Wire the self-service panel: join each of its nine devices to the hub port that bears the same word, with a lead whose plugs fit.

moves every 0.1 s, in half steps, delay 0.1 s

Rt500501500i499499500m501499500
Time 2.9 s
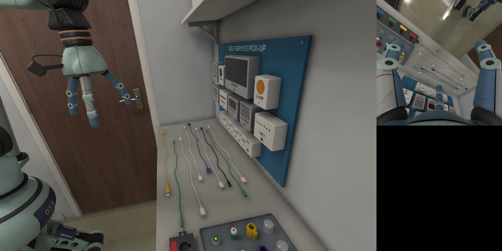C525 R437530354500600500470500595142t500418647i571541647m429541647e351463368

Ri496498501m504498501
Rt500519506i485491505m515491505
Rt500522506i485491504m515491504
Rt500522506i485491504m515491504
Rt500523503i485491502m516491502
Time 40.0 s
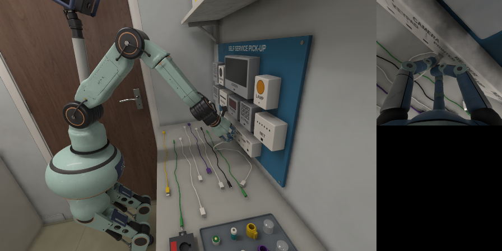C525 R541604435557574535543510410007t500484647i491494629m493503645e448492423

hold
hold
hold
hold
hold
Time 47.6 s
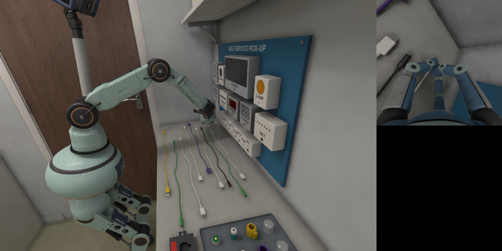C525 R518620529506564577588461526003t500489648i491494629m493502644e458516458

R480470484498502502500
R486480490
R492490496500500500500
hold
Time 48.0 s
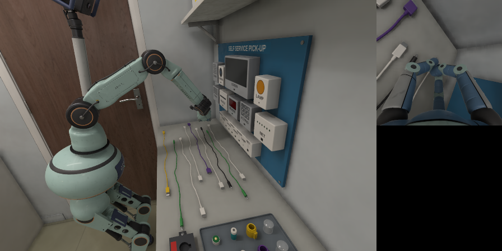C525 R514614526507565576589461524003t500489648i491494629m493502644e455510456

hold
hold
Rt500490503i510506509m492504504
Rt500472506i531518520m471517509
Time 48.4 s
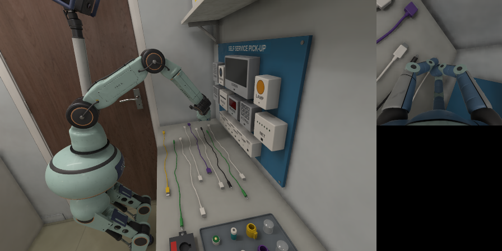C525 R514614526507564576589461524004t500487648i492495630m492503645e455510456

Rt500446503i555532522m457526507
Rt500444497i560535511m450531499
Rt500461493i551530498m461524493
Rt500479494i531518494
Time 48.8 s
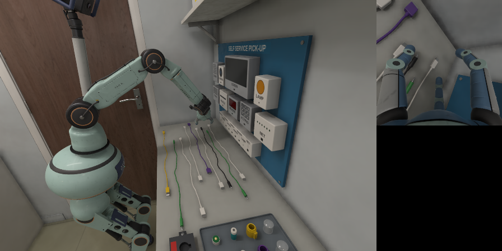C525 R514614526507564576589461524110t500430651i549528652m445531652e455510456

hold
hold
Rt500501500i500501499m500501500
R506504502t500514500i490495499m511494500
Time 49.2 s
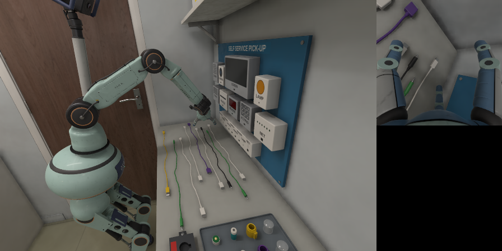C525 R514614526507564576589461524142t500417647i571540647m430541646e455510456

R510510502
R510514504t500511499i491495499m509494499
R510512504t500506500i490494500m509495500
R512510504t500505500i489494500m510494500
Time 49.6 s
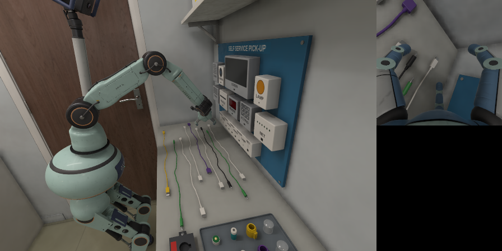C525 R516617527507564576589461525119t500432647i559534646m442533647e457512456

R512510504t500505500i489494500m510494500
R512510504t500506500i490494500m510494500
R510512502t500507500i490494500m510494500
R510512502t500508500i490494498m510494498
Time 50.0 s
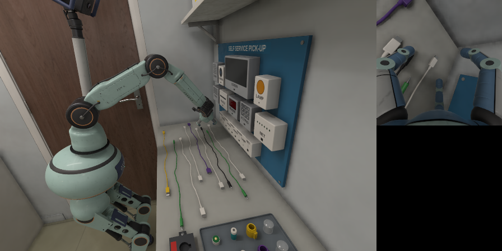C525 R519619527507564576589461525095t500439647i546527647m454526647e458515457

R510510504t500509500i490494494m510494494
R506506504t500509500i490494491m510494490
Rt500509500i489493489m511494489
Rt500511495i490494492m510494492
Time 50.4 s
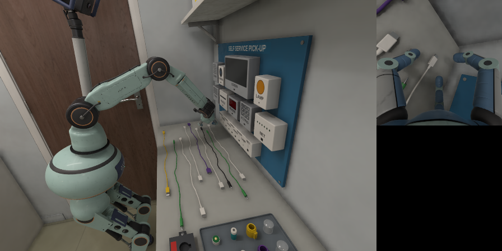C525 R520621528507564576589461525062t500452647i530517637m470517637e459518458

Rt500512491i491495496m509495496
Rt500512488i492496498m508496498
Rt500512490
Rt500509495
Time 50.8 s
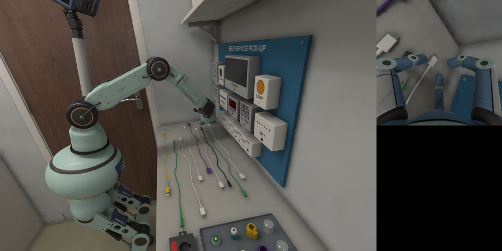C525 R520621528507564576589461524036t500468634i520512633m480512633e459518458

Rt500507498i499499500m501499500
Rt500505500
Rt500504500
Rt500503500
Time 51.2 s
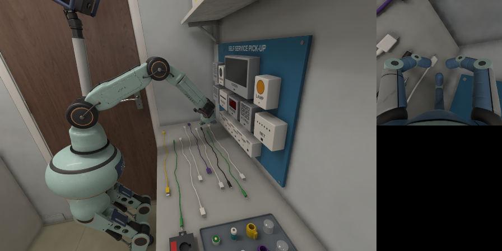C525 R520621528507564576589461524030t500476633i519511633m481511633e459518458

hold
hold
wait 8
R482492498498490488500
R462484496498480476500
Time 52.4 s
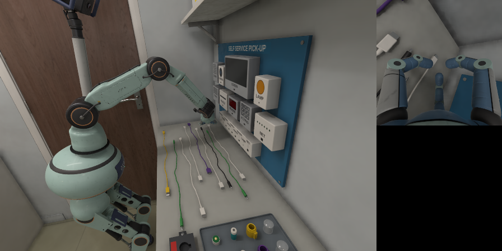C525 R519620528507565576587458527028t500478633i519511633m481511633e458517458

R454480498498476472500
R454480500496476474500
R456480498496476474500
R462482498496474470500
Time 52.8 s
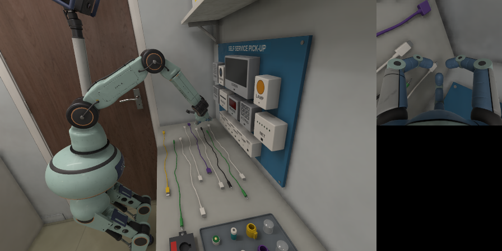C525 R509616527507564576570442542028t500478633i519511633m481511633e454508457

R476490500494456450500
R490496500491438428500
R498500500491430418500
R500500500491428416500
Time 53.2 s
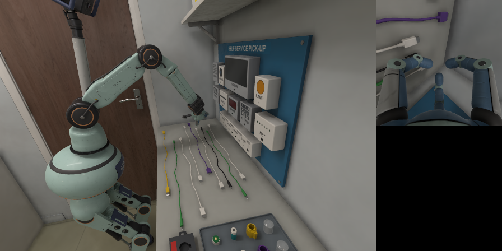C525 R506614527507564576513424563028t500478633i519511633m481511633e452505457

R500500500491428416500
R500500500491430418500
R500500500489428416500
R500500500489430416500
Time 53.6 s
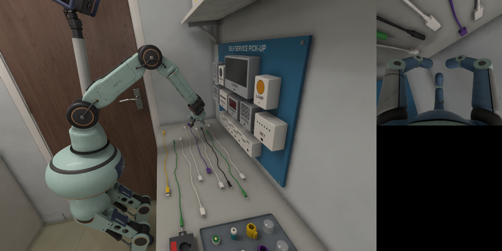C525 R506614527507564576435445552028t500478633i519511633m481511633e453506457

R500500500491430416500
R500500500491430418500
R500500500491430418500
R500500500489428414500
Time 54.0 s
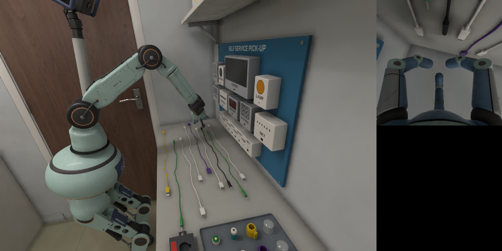C525 R506614527506564576400502506028t500478633i519511633m481511633e453506457

R500500500489430416500
R500500502491430418500
R500500500491430418500
R500500500491430416500
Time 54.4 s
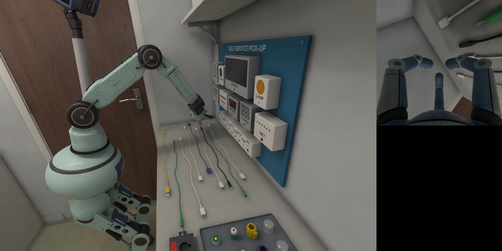C525 R506614527507565576431558456028t500478633i519511633m481511633e452505457

R500500500491428416500
R500500500491434424500
R500500500492466454500
R500500500492498484500
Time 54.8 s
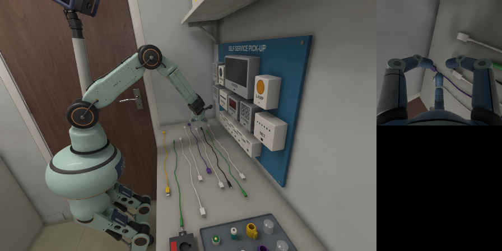C525 R506614527508565575492576435028t500478633i519511633m481511633e452505457

R498500500
R498500500498502502500
hold
hold
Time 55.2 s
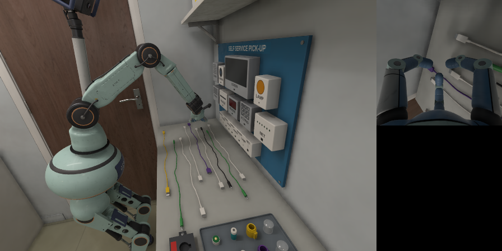C525 R505614527510567573491574434028t500478633i519511633m481511633e451504458

Rt500509502i494497502m506497502
Rt500507505
Rt500512500i494497502m506497502
Rt500514497i494496502m506496502
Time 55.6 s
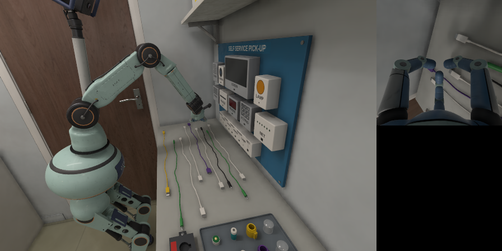C525 R505614527510567573491574434015t500486636i514508635m486508635e451504458

Rt500515495
Rt500514495i498498502m502498502
Rt500513494i500500503m500500503
Rt500514493i501500503m499500503
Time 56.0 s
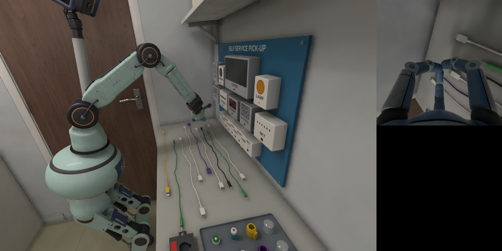C525 R505614527510567573491574434004t500503632i512507639m488507639e451504458

Rt500511494i501500503m499500503
Ri502501504m498501504
Rt500502500i503502504m497502504
Ri504502504m496502504
R504500500i504502503m496502503
